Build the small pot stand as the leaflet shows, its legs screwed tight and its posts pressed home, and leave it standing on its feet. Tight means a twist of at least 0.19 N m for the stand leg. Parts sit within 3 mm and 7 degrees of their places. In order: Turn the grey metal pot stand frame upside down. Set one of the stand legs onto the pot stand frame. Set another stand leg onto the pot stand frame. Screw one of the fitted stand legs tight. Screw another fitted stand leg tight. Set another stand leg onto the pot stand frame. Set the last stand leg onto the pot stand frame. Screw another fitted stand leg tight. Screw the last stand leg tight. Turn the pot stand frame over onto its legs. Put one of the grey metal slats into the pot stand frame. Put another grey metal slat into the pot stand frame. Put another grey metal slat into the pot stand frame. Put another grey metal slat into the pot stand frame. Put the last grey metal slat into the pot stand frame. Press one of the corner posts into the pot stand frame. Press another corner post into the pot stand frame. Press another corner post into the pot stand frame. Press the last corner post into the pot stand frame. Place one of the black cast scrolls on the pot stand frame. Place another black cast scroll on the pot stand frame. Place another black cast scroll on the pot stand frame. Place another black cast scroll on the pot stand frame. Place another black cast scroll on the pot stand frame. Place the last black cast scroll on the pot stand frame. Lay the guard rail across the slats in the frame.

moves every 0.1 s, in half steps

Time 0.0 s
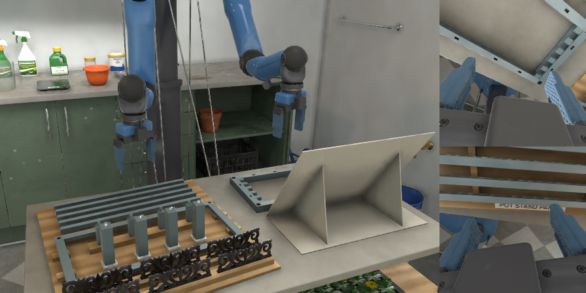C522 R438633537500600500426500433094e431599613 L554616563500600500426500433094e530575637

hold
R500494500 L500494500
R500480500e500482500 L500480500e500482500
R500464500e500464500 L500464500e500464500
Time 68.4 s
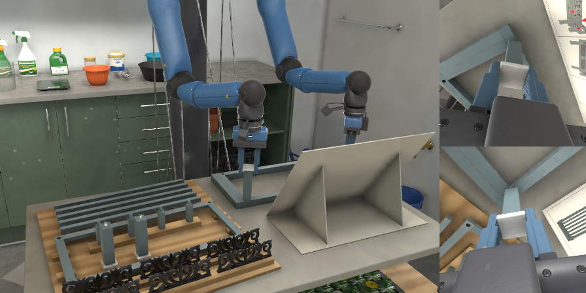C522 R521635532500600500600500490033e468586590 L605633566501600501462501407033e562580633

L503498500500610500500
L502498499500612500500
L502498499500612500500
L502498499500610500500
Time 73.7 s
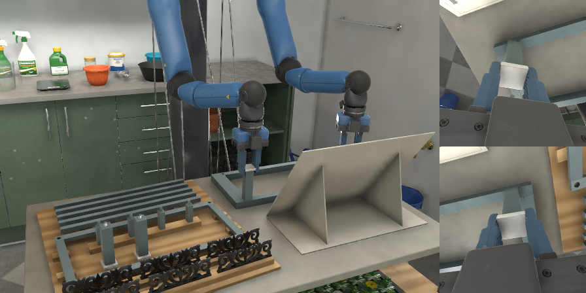C522 R522635531500600500403500475033e468586590 L605633566501600500400501510033e562580634

R500502500500598500500 L501500502500538500500
R500502500500598500500 L501500502500570500500
R500500500498600501500 L501500502500584500500
R498500501498596501500 L501500502500584500500
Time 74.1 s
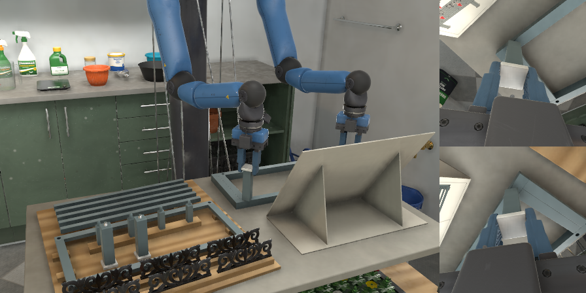C522 R522635531500600500413500549033e468586590 L605633566501600499414501551033e562580634

R498500501500580500500 L501500502500574500500
R501500502500564500500 L501500502500562500500
R501500502500556500500 L501500502500556500500
R500500500500550500500 L501500502500552500500
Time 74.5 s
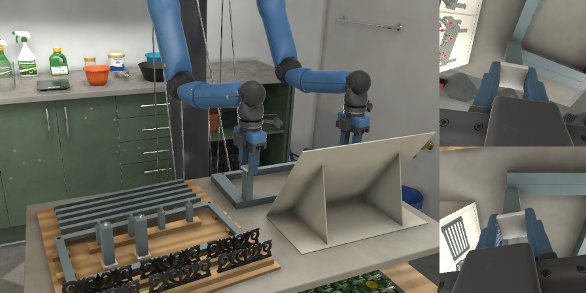C522 R521635531500600500449500586033e468586590 L605634566500600499449501586033e562580634

R500500500500530500500 L501500502500532500500
L501500502500512500500
R500500500500504500500
hold
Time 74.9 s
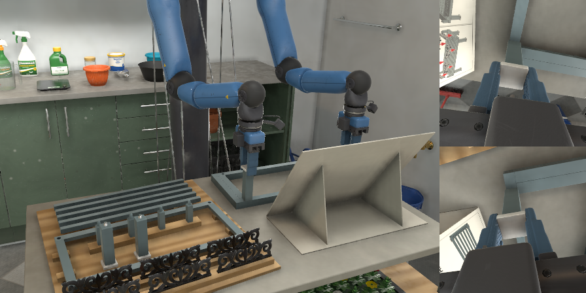C522 R521635531500600500461500592033e468586590 L605634566500600499462501592033e562580634

hold
R500500500500502500522 L501500502500502500522
hold
hold
L500498500
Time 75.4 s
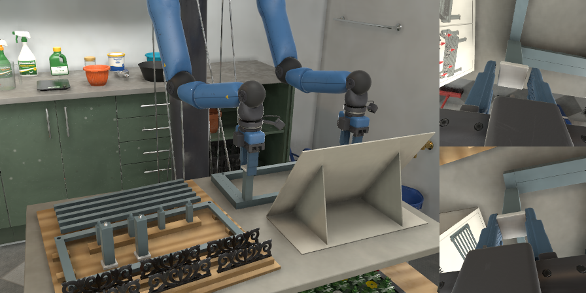C522 R521635531500600500461500592036e468586590 L605634566500600499462501593051e562580634

R501500502500500500500
R501498502 L499496498
R500486500 L497482500
R496472498 L496466498500498500500
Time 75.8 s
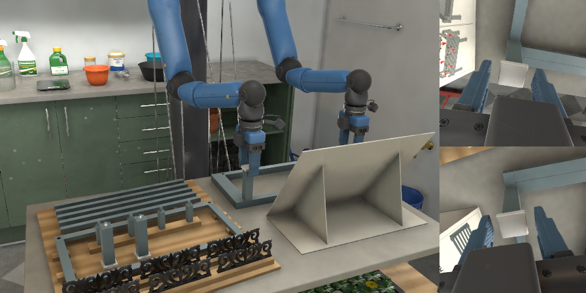C522 R522634531500600500461500592055e468586590 L605632566500600499463501593055e562580634

R486460493498494501500 L483456496501492507500
R473454483498484501493 L464454491500486516500
R449462467497468500500 L438464481502476524500
R429476452493456498500 L416476473505466535500
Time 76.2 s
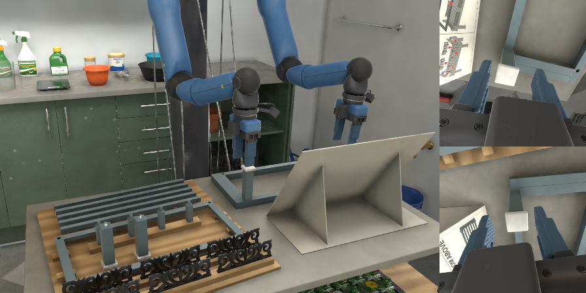C522 R515625527500600499449501586051e467586589 L597623563489599499452496588055e562579632

R416486439490450498500 L406484468507460541500
R410488432487446497500 L405488467510458544500
R408488428485446497500 L409488468511458545500
R408486428482448497500 L413486470511460545500
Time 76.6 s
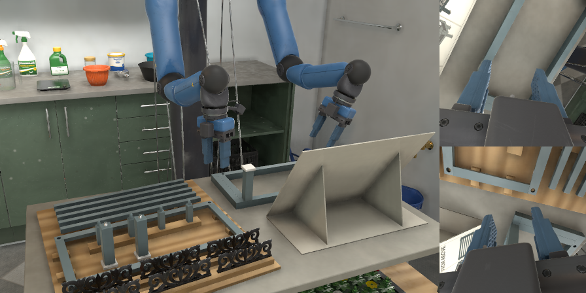C522 R496622512505599490420510559048e460587588 L576620556459591497432472568055e562577628

R406484427477450498500 L419486471511460545500
R408486426473450499500 L421486470514460545500
R410492422470450501500 L422482468515462547500
R413498419468452503500 L425480466515462547500
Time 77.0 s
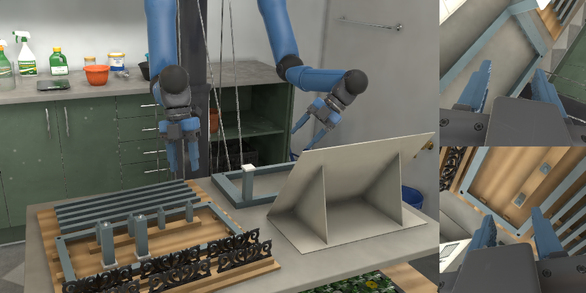C522 R475619496513596475404519521048e454587586 L559616549433573490431442543055e562577627

R417504421465454505500 L431480463515462547500
R423510426464454506500 L437478464515462547500
R434522430465452508500 L446478466515462547500
R447538429466452510500 L452478467515462547500
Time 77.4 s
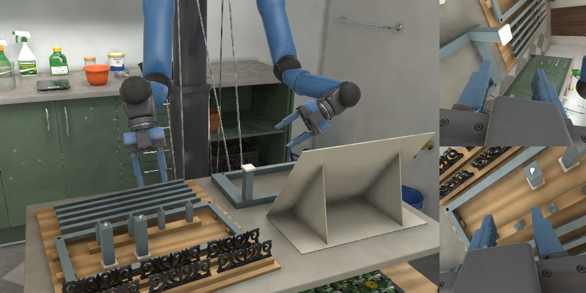C522 R458622479522588458403515481048e448586582 L545611541416548476447417516055e560578628

R465556433466456510500 L456480469517464549500
R480564441471462509500 L462480469517464549500
R493556459479472507500 L469482471518464547500
R499538477487484503500 L475484476518466547500
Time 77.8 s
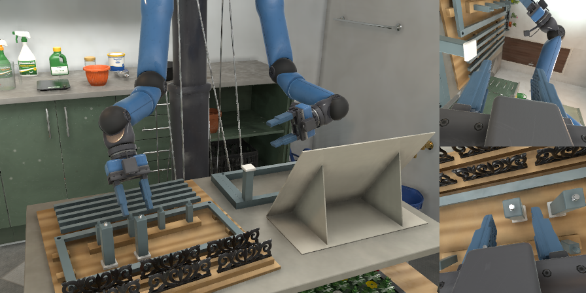C522 R452634467531580448412503452048e445583576 L536607534413522457479402493055e556581633

R502520490494492502500 L482486481517468546500
L489488483516470541500
L493492488513478531500
L498496494508486519500
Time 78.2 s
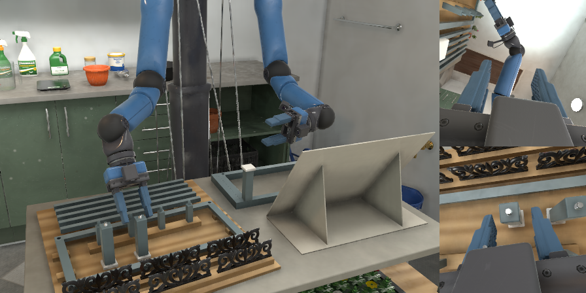C522 R453637465532579447414500449048e444583575 L533605531420502440512403480055e552584638

L500498497505494509500
hold
hold
hold
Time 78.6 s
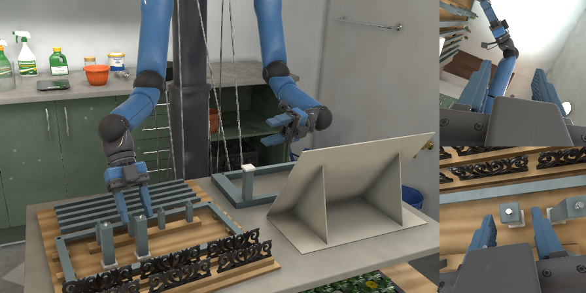C522 R453637465532579447414500449048e444583575 L533604530422500438516404478055e551585639

R505508496
R509518492497502500500
R513526484497504500500
R513534481500504500460
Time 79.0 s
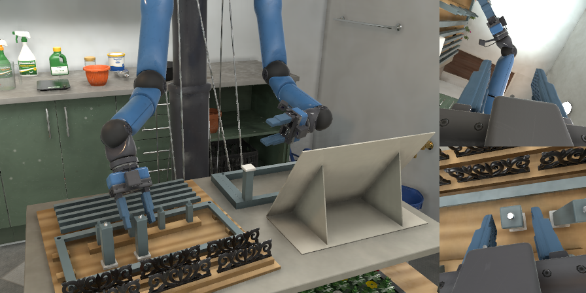C522 R455641464531578446414500450048e445582573 L533604530421500438516404479055e551585639

R510528481500502500460
R507518486500500500460
R503506495
R501500502500500500460
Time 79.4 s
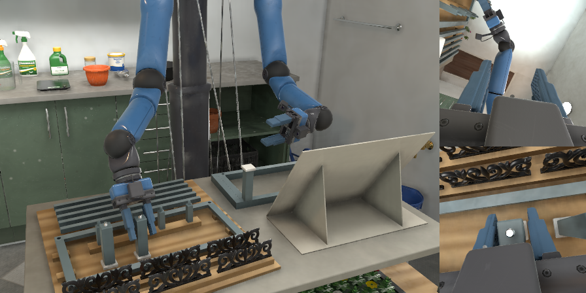C522 R456645460531578446413500450039e445580569 L533605530421501438516404478055e551585639

R500498503500500500469
L500498500
hold
hold
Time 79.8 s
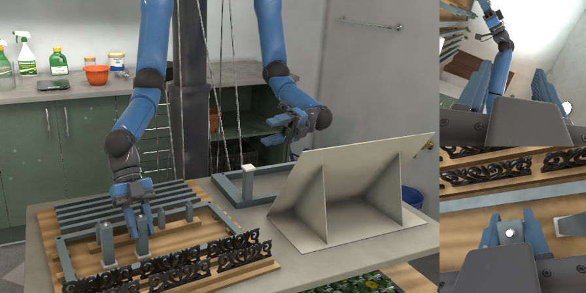C522 R456645461531578446413500450029e445580569 L533604530421500438516404479055e551584639

hold
R500484500
R504468502
R516454513505500493500
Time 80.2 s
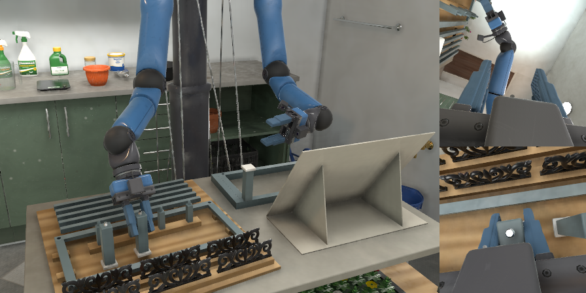C522 R457642461531578446413500450029e446581570 L533604530421501438516404478055e551584639

R533444525514502486500
R560446541525504474500
R584454558534504462500
R594458570537504454500
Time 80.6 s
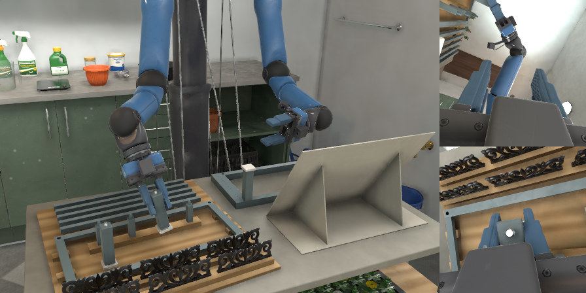C522 R469631469544580459414525455029e447582573 L533604530421500438516404479055e551584639

R596456576540504451500
R595458577542504450500
R593460576541502449500
R589460574541502449500
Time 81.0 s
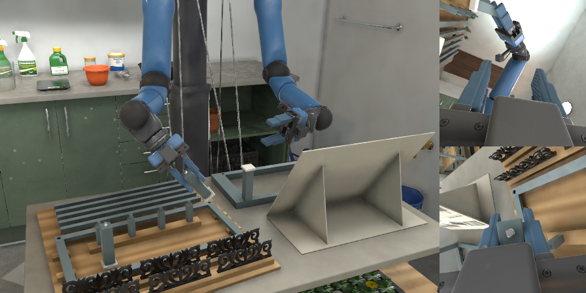C522 R490622486571567480430565472029e449584578 L533604530421500438516404479055e551584639

R588458573542502450500
R585454575542502450500
R582452578542502450500
R574452574542502453500
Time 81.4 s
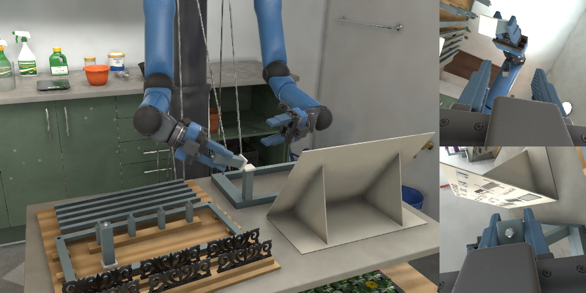C522 R508613502591541495459591498029e451586585 L533604530421500438516404478055e551584639

R563454564539500460500
R544466547530500470500
R525482531519500479500
R510492515511500488500
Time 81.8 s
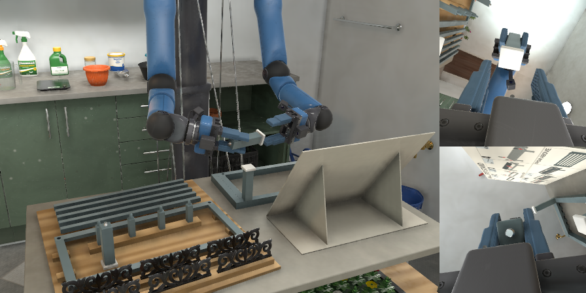C522 R518605513598519502481596520029e452588591 L533604530421500438516404479055e551584639

hold
hold
L492500494500498503500
L484500487
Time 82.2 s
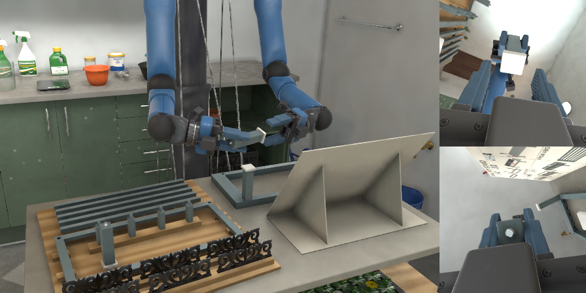C522 R519605513598518502482596522029e452588591 L533604529422500438517404479055e551584639

L476500481
L470500476500500500460
L475500479500500500460
L486498486500500500460
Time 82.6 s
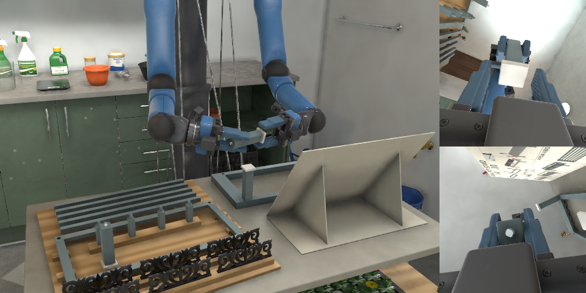C522 R519605513598518502482596522029e452588591 L527605525422499438518404479055e550583635

L492498494
L497498500500498500460
L501498502500498500466
hold
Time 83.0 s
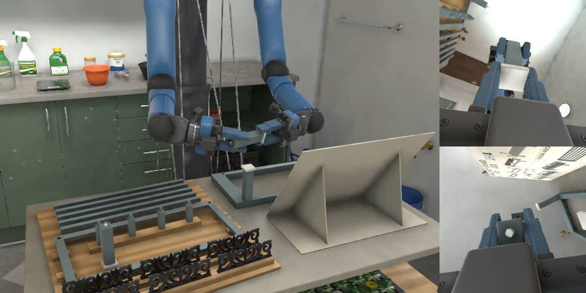C522 R519605513598518503482596522029e452588591 L526604524422499437518404479033e550583635

hold
L500500500
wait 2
R500500500500502500519
hold
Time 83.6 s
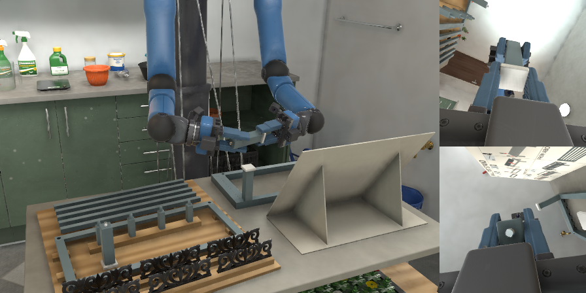C522 R519605513598518502482596522029e452588591 L526605524422499437518404479033e550583635

hold
R500498500
hold
R498498504
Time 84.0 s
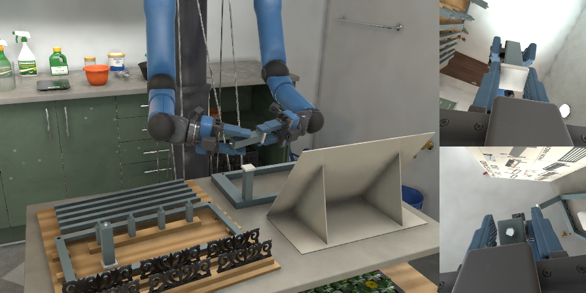C522 R519605513598518502483596522048e452588591 L526605524422500437518404479033e550583635

R487494516
R473490527497500500500
R447492530494500502500
R424498524488502507500 L500498503500502500500
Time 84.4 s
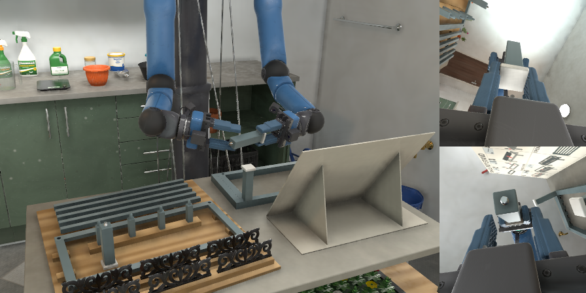C522 R510604519598519501481596519048e450589597 L526605524422500437518404479033e550583635

R405508498477506516500 L494502508502504493500
R394518468468508524500 L488508517504506486500
R392526444464508532500 L480516532508510472500
R392528428462508539500 L473522543512514461500
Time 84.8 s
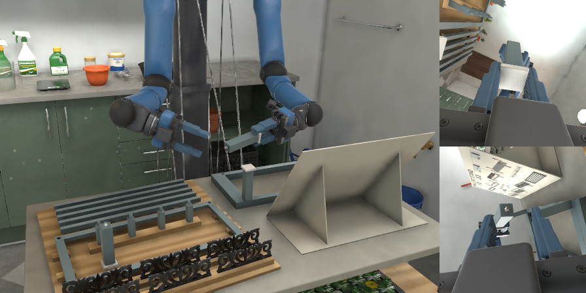C522 R487608511592537488462593497048e447589598 L523607529420516442500404473033e549585638

R391528418463506543500 L471526550514518455500
R390530414464506545500 L470528555516518450500
R393530414466506546500 L472528557516518450500
R393530414467504548500 L473528558516520450500
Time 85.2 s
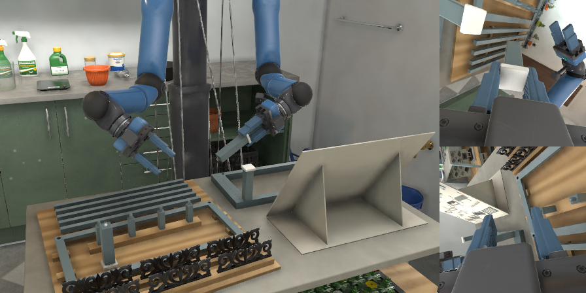C522 R463615492575560471434572477048e442587587 L517614542426552457461415464033e545587645

R395532410468502549500 L476528559516520450500
R398534405468500549500 L476528559518520449500
R406540401469496551500 L476526559518520449500
R418548404471492553500 L476524559516520450500
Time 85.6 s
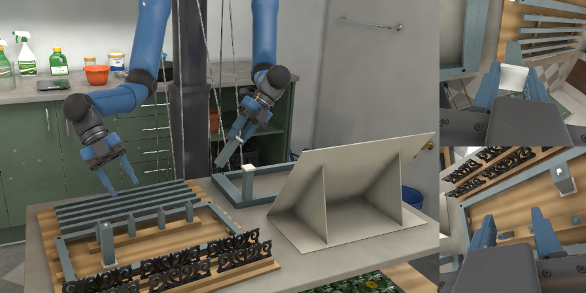C522 R442623472551575457415536462048e437582575 L511620555448582476427443463033e541588647

R440558412471488550500 L477524557516520450500
R462564422474486544500 L477522557518520449500
R480554444481488534500 L479520556519518451500
R493538467488492523500 L481518552516518453500
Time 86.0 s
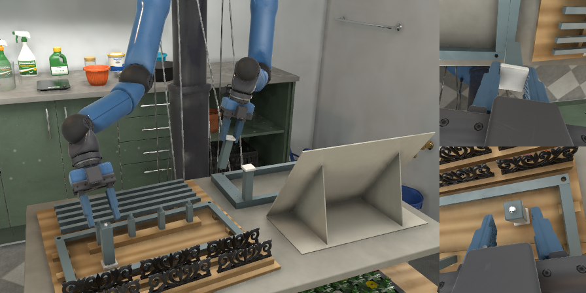C522 R435636457534579448413504450048e436576564 L507625567482598493407480469033e536587647

R499518486492496512500 L486520543512516461500
R500504497 L488520533510510471500
L492518519506506485500
L496516508503504495500
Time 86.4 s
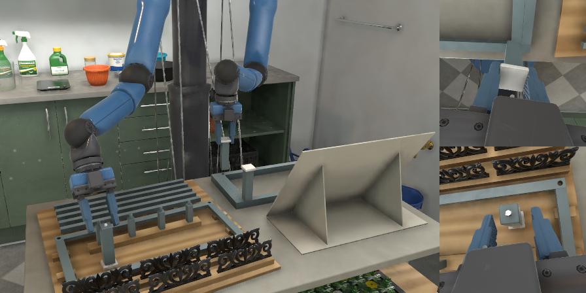C522 R435637456532578447414500449048e436576563 L504629573500600500403500476033e532587647

hold
L500502500
hold
hold
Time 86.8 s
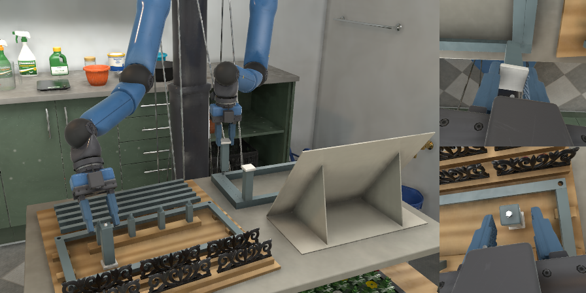C522 R435637456532578447414500449048e437576563 L504630573500600500403500476033e532587647

R504508499 L498502504
R507516496501502502500 L496504508498498501500
R510526490 L496506511
R513532484500502500460 L498506510
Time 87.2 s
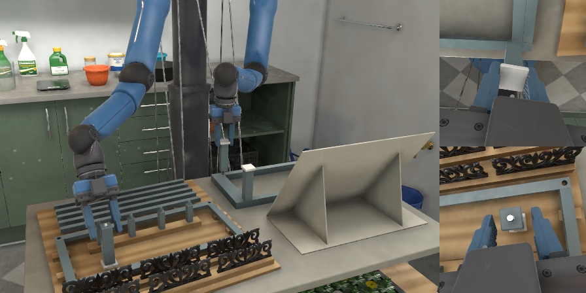C522 R437642454531579447413500450048e437574561 L504631575500600500403499475033e532587648

R511526485500502500460 L498504507
R505516491500502500460 L500504503
R502506496500500500460 L500504500
R501502502500500500500 L500504500
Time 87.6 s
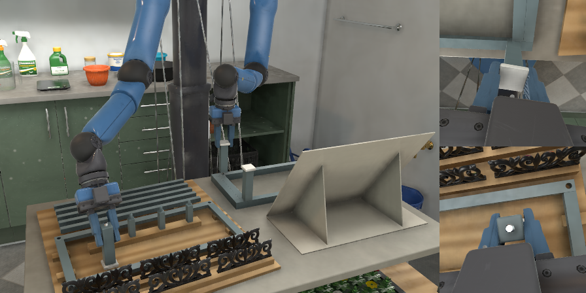C522 R438645452530579446413500451029e437571557 L504632575499600500403499475033e532588649

R501500502 L500504500
L500506500
L500508500
L498506501
hold
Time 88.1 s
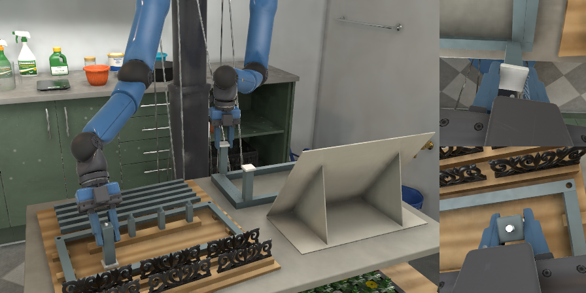C522 R438645452530579446413500451029e437572557 L504633575500600500403499475033e532588649

R499500498 L501506502500506500500
L501504502500542500500
L501504502500582500500
L501504502500600500500
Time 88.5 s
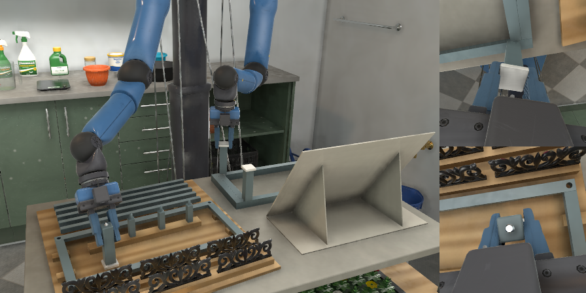C522 R438645452531579446413500451029e437571557 L504633575499600500400499507033e532588649

L501504502500604500500
L501504502500604500500
L501504502500602500500
L501504502500602500500
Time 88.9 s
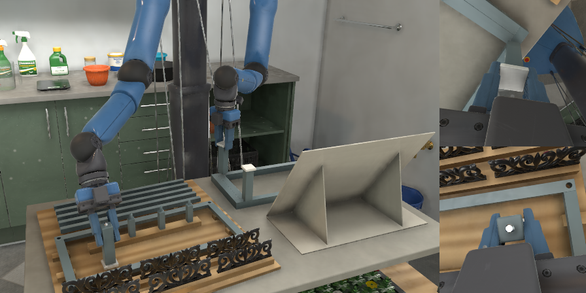C522 R438645452530579446413500451029e437571557 L503633575499600500434499575033e532588649

L501504502500596500500
L501500502500560500500
L501496502500522500500
L501492502
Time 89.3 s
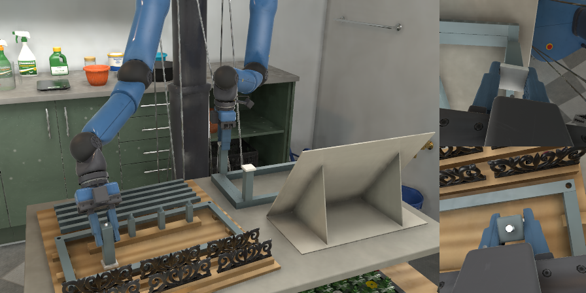C522 R438645452530579446413500451029e437572557 L503633575499600500475499597033e532588649

L501490502
L500490500
hold
hold
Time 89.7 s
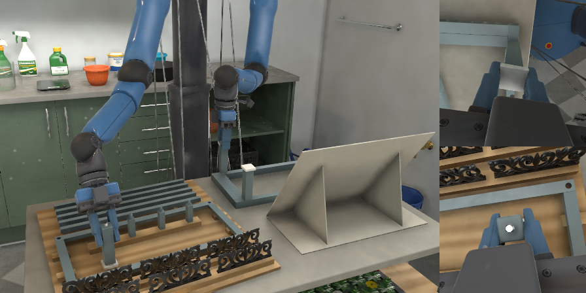C522 R438645452530579446413500451029e437572557 L503633576499600501475498597033e532588649

R501488502 L499494498499498498523
R503474503
R510458510503500495500
R525448521509502485500 L500496503497502500500
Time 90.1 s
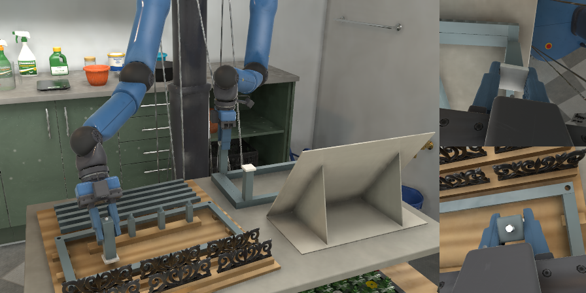C522 R439640453531579447413502451029e438574560 L503633575499600501474499597036e532588649

R552450538515504474500
R579460555523506465500 L501500504
R595466565528506459500 L501486502
R602466571532506453500 L503470497501498502500
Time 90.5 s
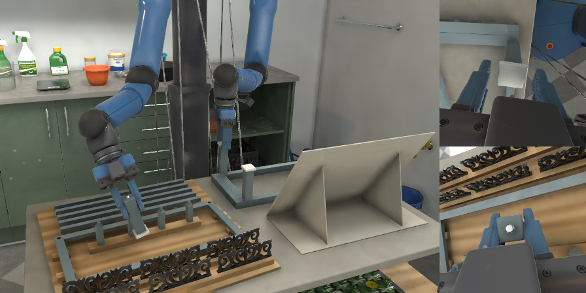C522 R454630464548577458415530458029e441578567 L503631576499600500475500597056e532588649

R605466574533506452500 L504458492502492509500
R603466575534506454500 L505454488506484516500
R603466575534504454500 L512464480512472527500
R603464575536504452500 L517478473516464536500
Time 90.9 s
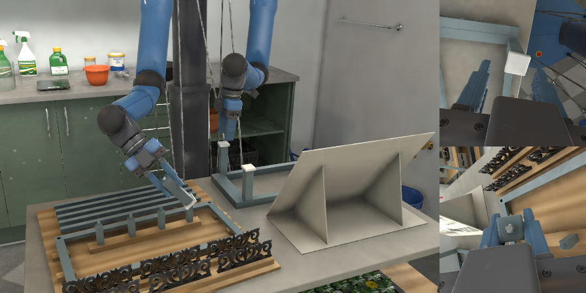C522 R477623480571565474430567475029e445583575 L505622572486599504464491593056e533587645

R602462574537502454500 L519482469519462539500
R601458572537500454500 L521484469520460540500
R597456573537498454500 L523484468521460542500
R591456576537496457500 L522484467521460542500
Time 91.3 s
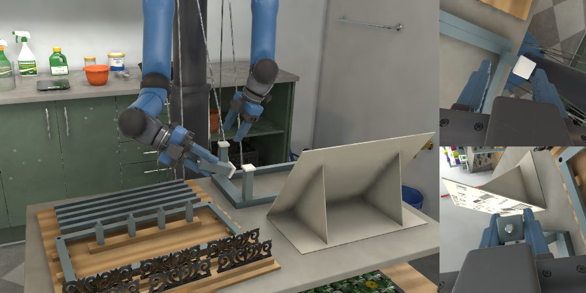C522 R499614497590543488457590498029e448586583 L510619565454588510445463575056e539585638

R584460574535492461500 L520482465520458540500
R576462567533492465500 L520484465520458540500
R558470551525494474500 L519484464520460540500
R538480534514494483500 L521482462520460540500
